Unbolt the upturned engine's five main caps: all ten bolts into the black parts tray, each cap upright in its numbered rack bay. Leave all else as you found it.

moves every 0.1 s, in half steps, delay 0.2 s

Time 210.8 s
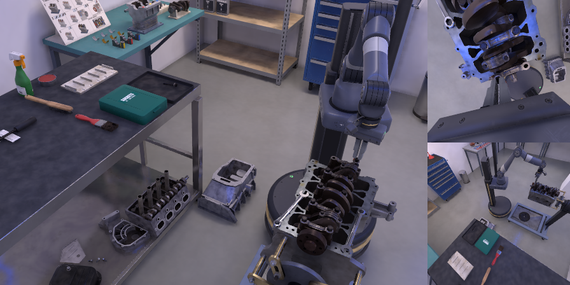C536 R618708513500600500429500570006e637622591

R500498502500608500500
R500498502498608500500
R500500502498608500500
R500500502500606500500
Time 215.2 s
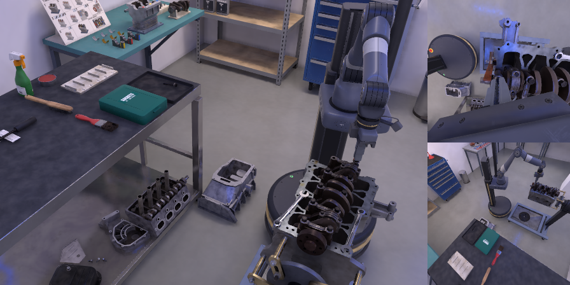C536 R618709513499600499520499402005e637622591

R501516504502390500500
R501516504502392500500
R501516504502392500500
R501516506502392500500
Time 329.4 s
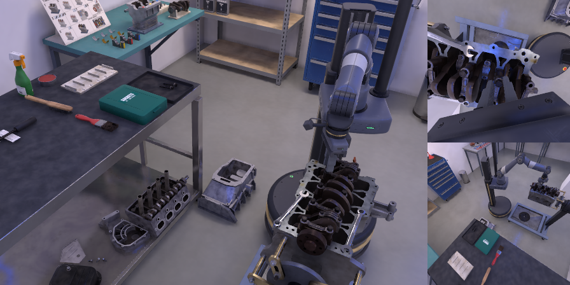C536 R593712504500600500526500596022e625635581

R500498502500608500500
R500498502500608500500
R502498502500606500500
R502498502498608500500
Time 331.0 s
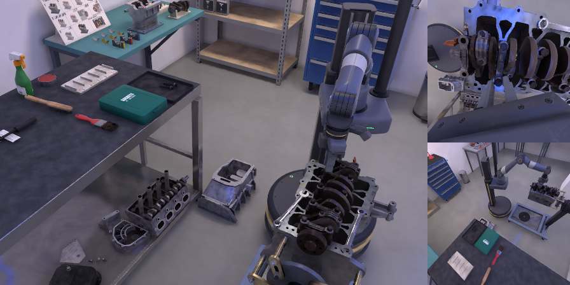C536 R593712504500600500475500403022e624635580

R500498502498606500500
R502498502498584500500
R501498504500542500500
hold
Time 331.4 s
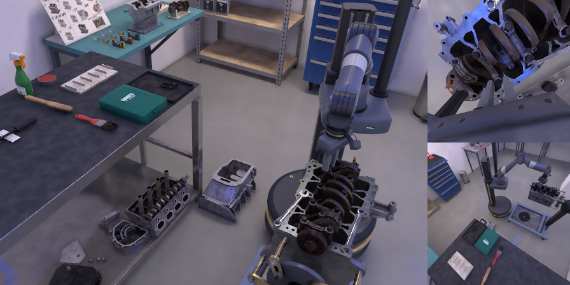C536 R593712504500600499414500449022e624635581

R500498502
R500498502500498500478
hold
hold
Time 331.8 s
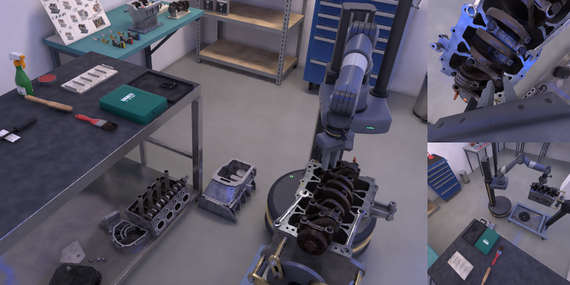C536 R593712504500600500409500458022e624635580

hold
hold
hold
R500498502500456500500
R500498502500410500500
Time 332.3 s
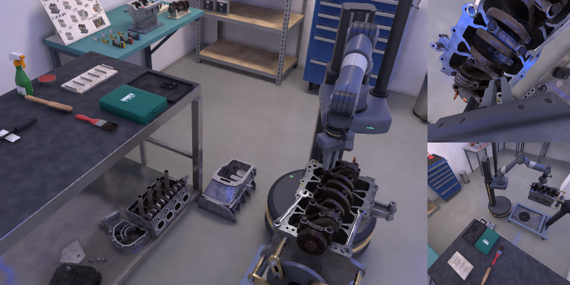C536 R593712504500600500409500458013e624635580

R500498502500394500500
R499498504500394500500
R499498504500394500500
R499498504500392500500
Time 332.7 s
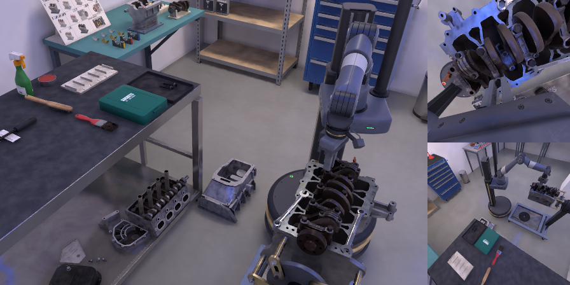C536 R593712504500600500450500413013e624635580

R499498504500392500500
R499498504500392500500
R499498504500392500500
R499498504500392500500
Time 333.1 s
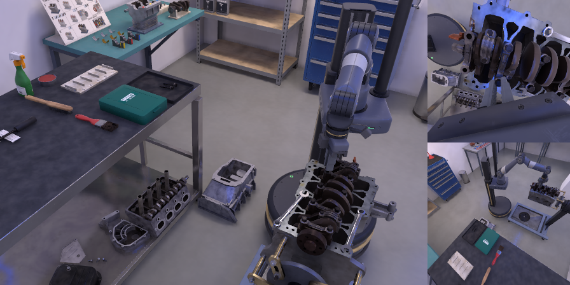C536 R593712504500600500529500404013e624635581

R499498504500394500500
R499498504500394500500
R499498504500392500500
R499498504500392500500
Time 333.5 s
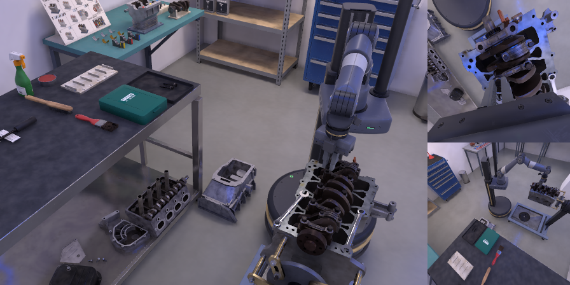C536 R593712504500600500589500455013e624635580

R499498504500392502500
R499498504500394502500
R499498504500392500500
R499498504500392500500
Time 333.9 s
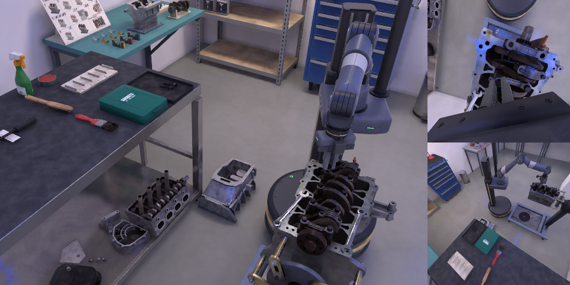C536 R593712504500600500591500542013e625635581

R499498504500392500500
R499498504500390500500
R499498504500394502500
R499498504500392502500
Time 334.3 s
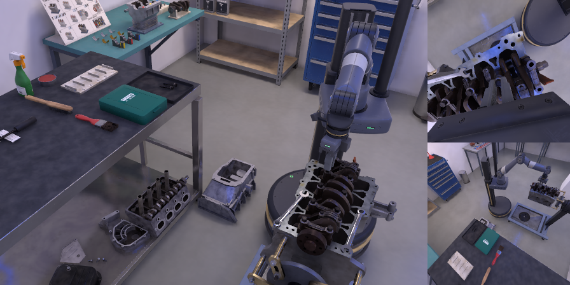C536 R593712504500600500542500591013e624635581

R497498504500392500500
R497498504500392500500
R497498504500392502500
R497498504500400502500
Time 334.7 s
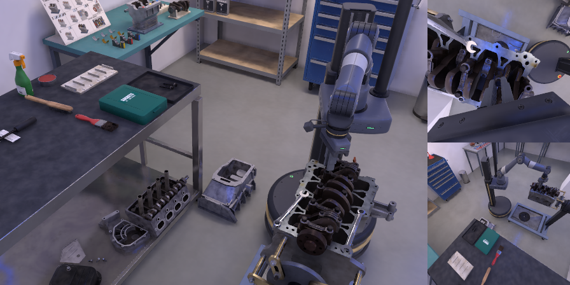C536 R593711504500600500454500589013e624635581

R497498504500438500500
R497498504500478500500
hold
hold
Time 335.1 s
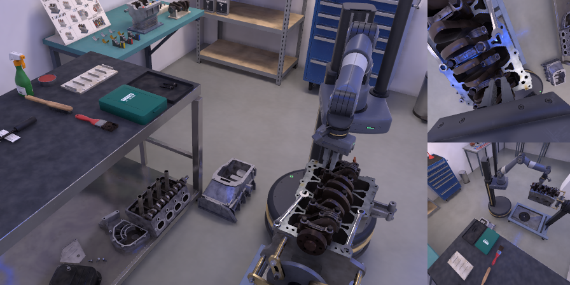C536 R593711504500600500418500558013e624635581

R497498504500500502515
R497498504500500502509
R499498504500502500500
hold
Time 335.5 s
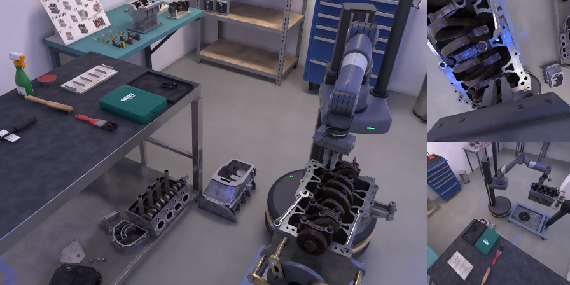C536 R593711504500600500418500557022e624634581

R500498500500508500500
R500498500500544500500
R500498502500586500500
R500498502500604500500
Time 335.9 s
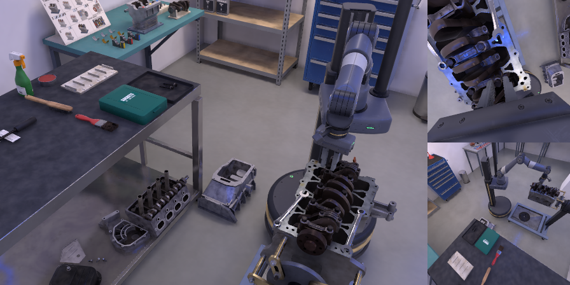C536 R593711504500600500427500568022e624635581

R500498502500606500500
R500498502500608500500
R501498504500608500500
R501498504500608500500
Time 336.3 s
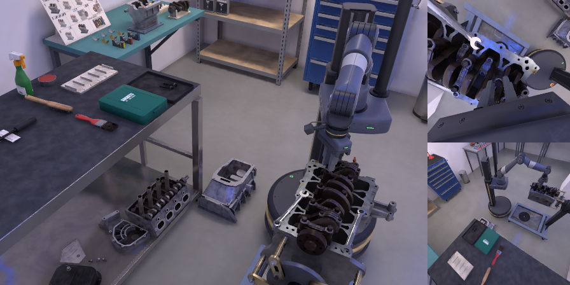C536 R593711504500600500487500599022e624635580

R500498502500608500500
R500498502500608500500
R500498502500606500500
R502498502498608500500
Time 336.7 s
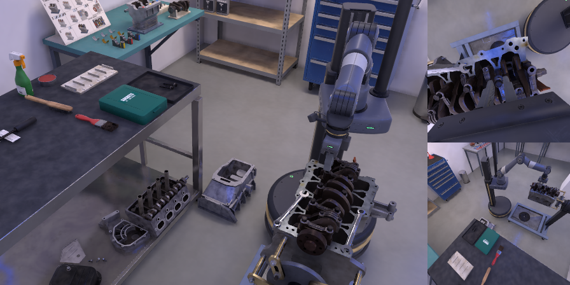C536 R593711504500600500563500578022e624635580

R500498502498608500500
R500498502500608500500
R500500502500606500500
R502500502500608500500
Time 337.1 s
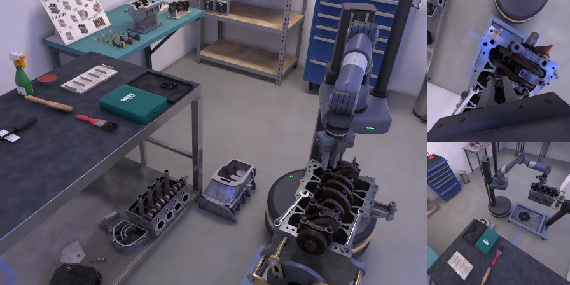C536 R593711504500600499600500509022e624635581

R501498504500608500500
R501498504500608500500
R500498502498608500500
R500498502498610500500
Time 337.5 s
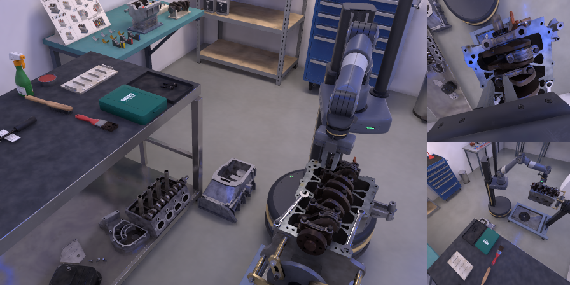C536 R593711504499600500569500428022e625635581

R500498502500608498500
R500498502500608498500
R500498502500608500500
R500498502498608500500
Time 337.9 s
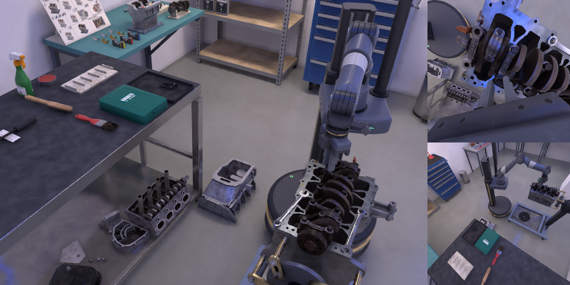C536 R593711504500600500505500400022e624635580

R500498502498606500500
R500498502500608500500
R502498502500600500500
R502498502500562500500
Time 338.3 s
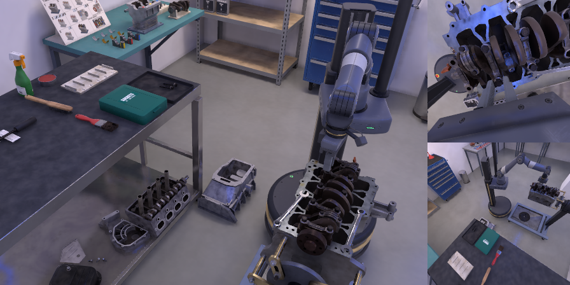C536 R593711504500600500424500435022e624635581

hold
hold
R500498502500500500478
hold
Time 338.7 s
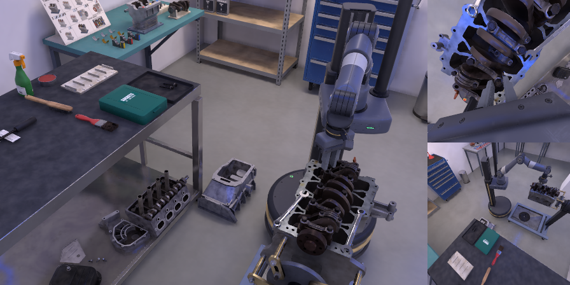C536 R593711504500600500409500458022e624635581

hold
hold
hold
hold
